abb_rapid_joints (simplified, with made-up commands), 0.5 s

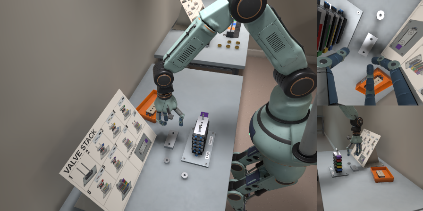R joints -20 26 106 -4 42 23, 436 162 130, -2 -1 -100, 100 0 -2, 43, tips 0 -62 147, 11 6 146, -11 7 147. Torso joints 282. Base. Camera 208 827 887, 27 -68 -68, -95 -31 -6
MoveAbsJ [-19.8,26.5,106.0,-3.9,41.8,22.6], v10, fine, tool0;
g_MoveTo 42.7;
Set_thumb [0.0,-62.2,146.6];
Set_index [11.0,6.2,146.2];
Set_middle [-11.5,6.7,146.6];
Set_torso [282.3];
Set_base [0.0,0.0,0.0];

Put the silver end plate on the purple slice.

MoveAbsJ [-19.3,33.8,105.5,-4.6,34.2,23.0], v150, fine, tool0;
g_MoveTo 42.6;
Set_thumb [0.0,-62.1,146.6];
Set_index [11.2,6.4,146.4];
Set_middle [-11.3,6.4,147.0];
Set_base [-0.1,0.0,0.0];
